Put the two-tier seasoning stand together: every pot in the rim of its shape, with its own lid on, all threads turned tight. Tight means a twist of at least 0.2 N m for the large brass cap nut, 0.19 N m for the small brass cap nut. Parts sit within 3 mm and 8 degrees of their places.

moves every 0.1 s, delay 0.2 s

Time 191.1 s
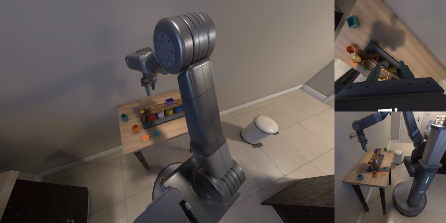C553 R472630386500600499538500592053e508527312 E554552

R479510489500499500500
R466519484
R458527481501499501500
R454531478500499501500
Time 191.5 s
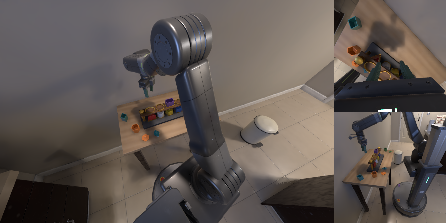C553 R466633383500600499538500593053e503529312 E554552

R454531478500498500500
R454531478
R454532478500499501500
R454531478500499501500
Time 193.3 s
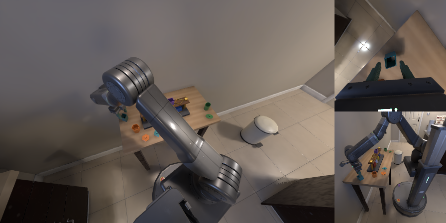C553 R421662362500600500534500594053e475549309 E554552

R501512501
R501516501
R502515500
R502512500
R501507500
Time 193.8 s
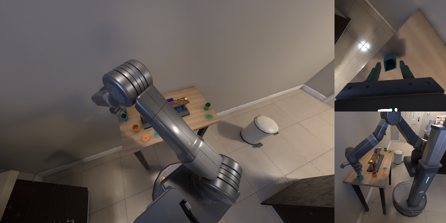C553 R421668363500600500534500594053e473553310 E554552

R501503500
hold
R502500499500499500474
hold
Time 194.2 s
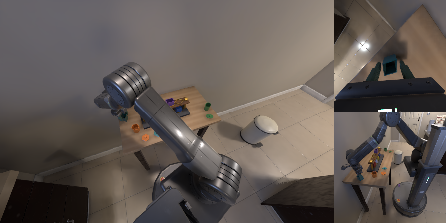C553 R421670363500600500534500594053e472554311 E554552

R501499500
hold
hold
hold
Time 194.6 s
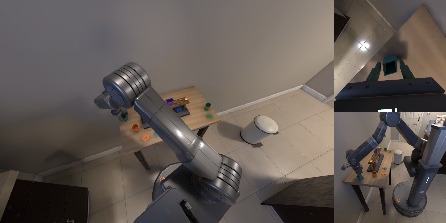C553 R421671363500600500533500594045e472554311 E554552

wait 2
R503485500500501500500
R507470500500503500500
R517456502500508500500
R528451505500514500500
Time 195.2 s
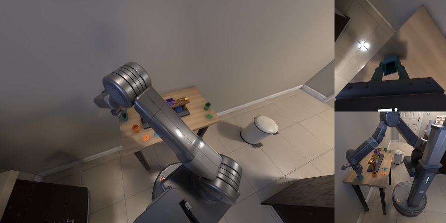C553 R422667363500600500534500594036e475550309 E554552

R538451507500519500500
R544457507500522500500
R547462508500524500500
R549466508500524499500
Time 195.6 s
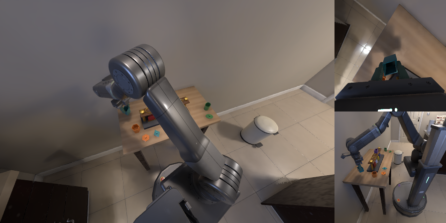C553 R434647365500600500554500584036e488536306 E554552

R551470509500525499500
R552473509500526500500
R553475509500527500500
R555478509500528500500
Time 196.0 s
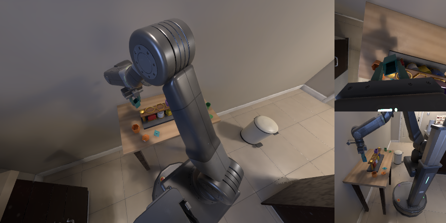C553 R455633369500600500581500559036e503525304 E554552

R555481510500528499500
R556484510499528499500
R556487510500528500500
R557491510500528500500
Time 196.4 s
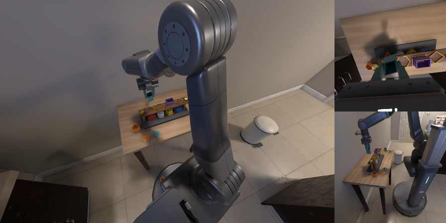C553 R478624373500600500598500521036e516519301 E554552

R557497509500529499500
R556503510500529499500
R553514509500527500500
R547524508500524500500
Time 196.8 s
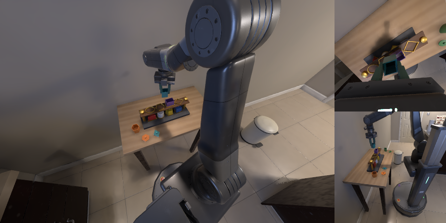C553 R502622378500600500598500478036e526516302 E554552

R532531505500516499500
R516531502501508499500
R506520500
hold
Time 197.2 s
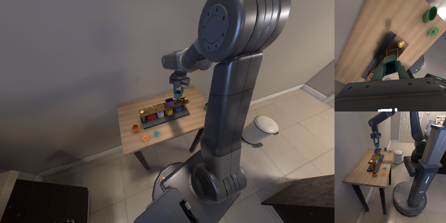C553 R518633381500600499587500450036e529519308 E554552

R500499499500500500500
hold
R500500499
R500503499
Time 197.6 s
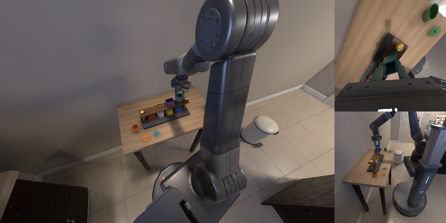C553 R519636381500600500586500449036e529519309 E554552

R500507499500500501500
R500508499
R500507499
R500507499
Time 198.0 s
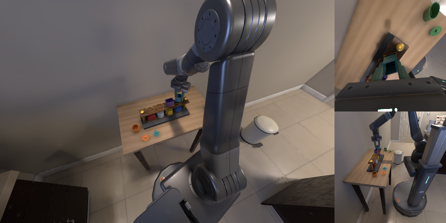C553 R519638381500600500586500449036e528520311 E554552

R501506499
R501504499
hold
hold
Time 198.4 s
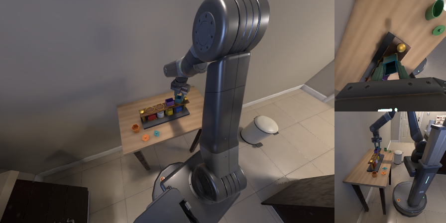C553 R519641381500600500586500449036e528521312 E554552

R500500499500500500511
hold
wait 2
R501500499
hold
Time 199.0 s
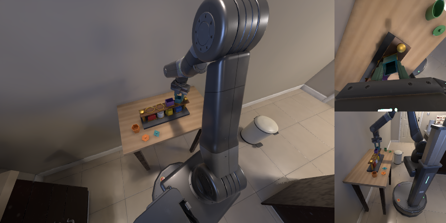C553 R519641381500600500586500449047e528521312 E554552

R500492498
R497479495
R490471485500499500500
R479472471500497500500
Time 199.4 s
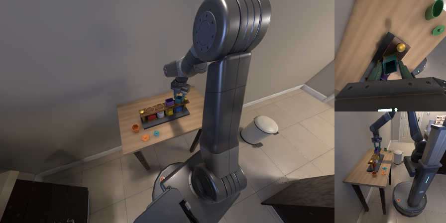C553 R518638380500600500586500449047e528519309 E554552

R469484460500496500483
R463500453500496500500
R463516452500495500500
R465526454499495500500
